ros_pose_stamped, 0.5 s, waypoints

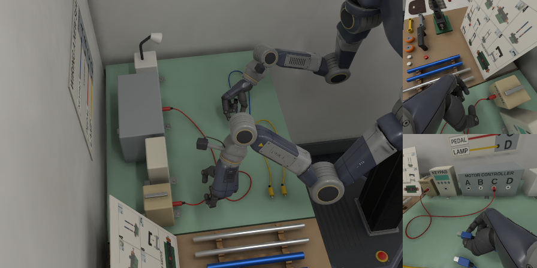R 479 -119 51, 4 67 -74, 99 -13 -6, 3, tips 16 33 124, 16 58 125, 6 44 69, -10 40 61, -21 40 55. L 626 198 142, 43 -39 -81, -1 -90 43, 15, tips 17 -26 106, 17 -68 108, 6 -43 74, -10 -40 66, -22 -39 59. Base. Camera 717 954 1306, -7 -63 -77, -99 14 -2
right_pose: {position: {x: 0.4793, y: -0.1188, z: 0.0511}, orientation: {x: -0.707, y: -0.609, z: -0.250, w: 0.256}}
right_gripper: {position: 0.0027}
right_thumb: {thumb_x: 0.0155, thumb_y: 0.0329, thumb_z: 0.1240}
right_index: {index_x: 0.0160, index_y: 0.0577, index_z: 0.1253}
right_middle: {middle_x: 0.0064, middle_y: 0.0435, middle_z: 0.0690}
right_ring: {ring_x: -0.0097, ring_y: 0.0400, ring_z: 0.0609}
right_little: {little_x: -0.0211, little_y: 0.0397, little_z: 0.0550}
left_pose: {position: {x: 0.6264, y: 0.1978, z: 0.1422}, orientation: {x: 0.951, y: 0.043, z: 0.217, w: 0.214}}
left_gripper: {position: 0.0150}
left_thumb: {thumb_x: 0.0171, thumb_y: -0.0257, thumb_z: 0.1062}
left_index: {index_x: 0.0173, index_y: -0.0683, index_z: 0.1079}
left_middle: {middle_x: 0.0060, middle_y: -0.0432, middle_z: 0.0743}
left_ring: {ring_x: -0.0099, ring_y: -0.0399, ring_z: 0.0660}
left_little: {little_x: -0.0217, little_y: -0.0387, little_z: 0.0590}
base: {forward: 0.0000, left: 0.0000, turn_left: 0.000}

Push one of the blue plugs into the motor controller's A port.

right_pose: {position: {x: 0.5151, y: -0.1086, z: 0.0920}, orientation: {x: -0.824, y: -0.394, z: -0.197, w: 0.356}}
right_gripper: {position: 0.0003}
right_thumb: {thumb_x: 0.0166, thumb_y: 0.0454, thumb_z: 0.1206}
right_index: {index_x: 0.0179, index_y: 0.0448, index_z: 0.1214}
right_middle: {middle_x: 0.0065, middle_y: 0.0437, middle_z: 0.0643}
right_ring: {ring_x: -0.0097, ring_y: 0.0410, ring_z: 0.0570}
right_little: {little_x: -0.0213, little_y: 0.0408, little_z: 0.0520}
left_pose: {position: {x: 0.6265, y: 0.1977, z: 0.1422}, orientation: {x: 0.952, y: 0.043, z: 0.217, w: 0.213}}
left_gripper: {position: 0.0154}
left_thumb: {thumb_x: 0.0171, thumb_y: -0.0258, thumb_z: 0.1062}
left_index: {index_x: 0.0174, index_y: -0.0687, index_z: 0.1079}
left_middle: {middle_x: 0.0057, middle_y: -0.0431, middle_z: 0.0744}
left_ring: {ring_x: -0.0099, ring_y: -0.0398, ring_z: 0.0659}
left_little: {little_x: -0.0215, little_y: -0.0387, little_z: 0.0591}
base: {forward: 0.0002, left: 0.0000, turn_left: 0.000}
